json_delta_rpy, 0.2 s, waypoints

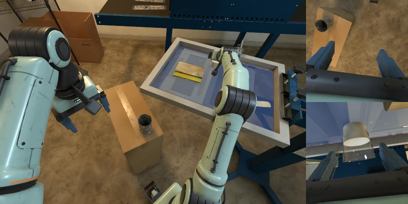R 309 -781 1010, 42 -66 -62, 85 53 0, 94. L 295 -40 1162, 0 0 -100, 0 100 0, 94. Camera 13 -47 1527, 46 -38 -81, -64 -77 0

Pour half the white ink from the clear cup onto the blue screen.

{"right": {"position": {"x": 12.4, "y": -23.8, "z": -20.5}, "rotation": {"roll": -0.1, "pitch": -0.1, "yaw": 0.0}}, "left": {"position": {"x": 0.1, "y": 0.0, "z": 0.0}}}
